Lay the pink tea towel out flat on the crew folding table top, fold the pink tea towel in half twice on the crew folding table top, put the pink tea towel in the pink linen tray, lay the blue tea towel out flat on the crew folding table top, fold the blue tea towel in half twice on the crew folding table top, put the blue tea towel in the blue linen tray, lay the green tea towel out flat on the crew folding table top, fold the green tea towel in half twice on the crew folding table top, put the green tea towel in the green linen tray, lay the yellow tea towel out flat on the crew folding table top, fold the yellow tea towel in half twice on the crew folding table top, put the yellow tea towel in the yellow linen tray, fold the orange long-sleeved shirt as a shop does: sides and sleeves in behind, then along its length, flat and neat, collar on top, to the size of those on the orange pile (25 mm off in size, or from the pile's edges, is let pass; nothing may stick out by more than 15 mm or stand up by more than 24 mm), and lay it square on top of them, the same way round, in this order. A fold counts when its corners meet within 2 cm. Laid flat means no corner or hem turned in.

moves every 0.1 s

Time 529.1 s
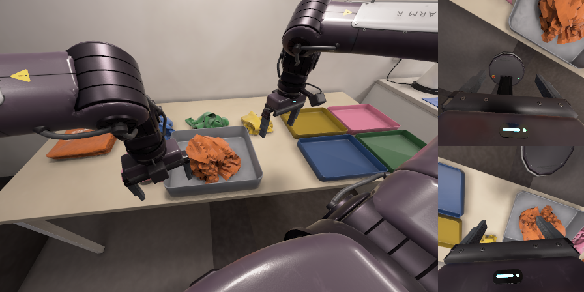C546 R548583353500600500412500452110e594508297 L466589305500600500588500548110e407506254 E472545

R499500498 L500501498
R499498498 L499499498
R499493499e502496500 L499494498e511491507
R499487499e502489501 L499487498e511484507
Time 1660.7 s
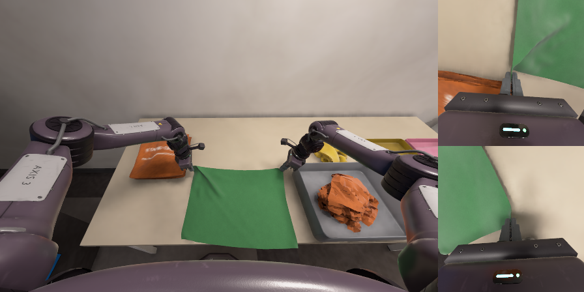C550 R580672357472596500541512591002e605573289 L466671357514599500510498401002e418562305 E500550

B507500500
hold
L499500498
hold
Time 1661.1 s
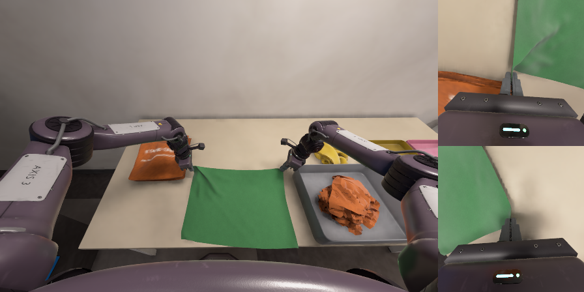C550 R580671357472596500541511591002e605573289 L466670357514599500510499401002e418562306 E500550

hold
hold
hold
hold
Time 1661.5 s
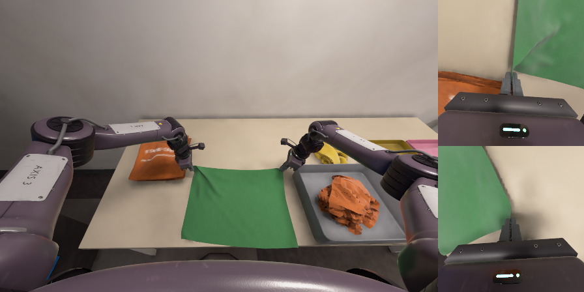C550 R580672357472596500541512591002e604573290 L466671357514599500510499401002e418562306 E500550

hold
hold
hold
R499502500500501499500 L499502500
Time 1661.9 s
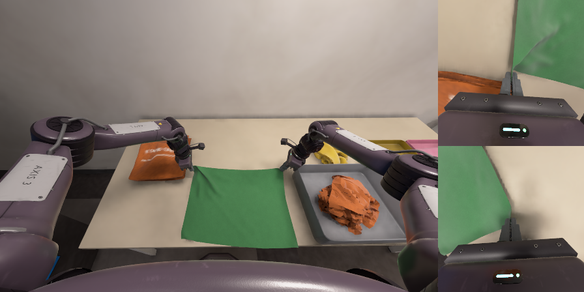C550 R580672357472596500541511591002e604573290 L466671357514599500510499401002e418562306 E500550

R498504502499503498500 L499505500500499501500
R498507504499506496500 L498509500500498502500
R498510506498509494500 L497512501500497503500
R498512506498511494500 L497514502500496504500
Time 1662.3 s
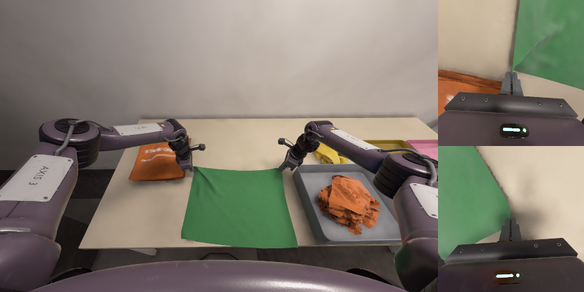C550 R579674360478598500549511587002e601575293 L465674358512599500513499401002e421564307 E500550

R497513507498511493500 L498515502500496504500
R498512506498510493500 L498513502500496504500
R498511505499508494500 L498512501499496503500
R499511504500507494500 L499511500500496503500
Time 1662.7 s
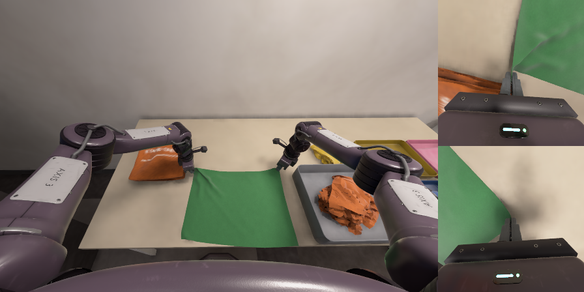C550 R578680363487599500562508578002e593577296 L465680359506600500519499402002e427568307 E500550

R499510503500506494500 L500510499500496503500
R498510502499506495500 L500509499500496503500
R499509502499505496500 L499508501500496503500
R499507501500503497500 L499507500500497502500
